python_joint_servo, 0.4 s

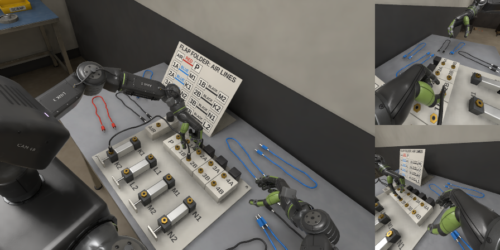R joints 58 82 -63 95 130 -48 -2, 468 -333 158, -11 67 -73, 99 17 1, 60, tips 15 10 125, 21 84 125, 4 85 125, -12 85 122, -28 87 110. L joints 95 13 -123 58 -9 53 140, 518 -36 100, -53 -31 -79, -50 86 0, 14, tips 15 -26 124, 15 -66 125, 7 -44 74, -10 -40 66, -21 -39 59. Torso joints 410. Base. Camera 15 -362 826, 58 40 -71, 61 -79 6
right.servo_j([1.015, 1.435, -1.098, 1.658, 2.264, -0.840, -0.034])
right.gripper.move(0.060)
right.move_thumb(0.015, 0.010, 0.125)
right.move_index(0.021, 0.084, 0.125)
right.move_middle(0.004, 0.085, 0.125)
right.move_ring(-0.012, 0.085, 0.122)
right.move_little(-0.028, 0.087, 0.110)
left.servo_j([1.665, 0.234, -2.155, 1.016, -0.157, 0.922, 2.442])
left.gripper.move(0.014)
left.move_thumb(0.015, -0.026, 0.124)
left.move_index(0.015, -0.066, 0.125)
left.move_middle(0.007, -0.044, 0.074)
left.move_ring(-0.010, -0.040, 0.066)
left.move_little(-0.021, -0.039, 0.059)
torso.move(0.410)
base.move(0.000, 0.000, 0.000)

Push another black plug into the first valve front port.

right.servo_j([1.016, 1.436, -1.098, 1.660, 2.264, -0.839, -0.033])
left.servo_j([1.745, 0.334, -2.168, 1.066, -0.133, 0.877, 2.543])
left.gripper.move(0.013)
left.move_thumb(0.015, -0.027, 0.124)
left.move_middle(0.007, -0.044, 0.073)
